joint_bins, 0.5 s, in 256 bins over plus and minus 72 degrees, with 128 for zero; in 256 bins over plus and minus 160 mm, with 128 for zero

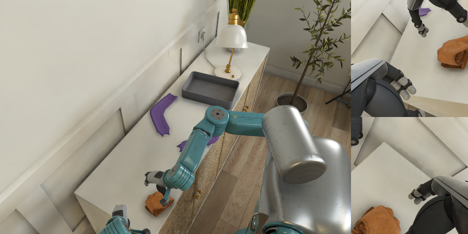R joints 110 -11 -91 75 -118 101 -74, 539 97 108, 0 0 -100, 92 -38 0, 96, tips 15 -9 124, 22 102 125, 4 102 126. L joints 85 51 -56 87 92 -75 -24, 598 259 109, 0 0 -100, -58 82 0, 30, tips 15 -24 124, 21 -69 125, 4 -70 125. Torso joints 195. Base. Camera 296 571 1063, 23 -66 -72, -94 -33 0

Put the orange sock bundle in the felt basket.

125 127 125 127 126 126 129 255 128 128 128 128 131 127 128 128 128 128 128 128 128 128 128 128 80 128 128 128 128 128 128 128 128 128 128 128 128 128
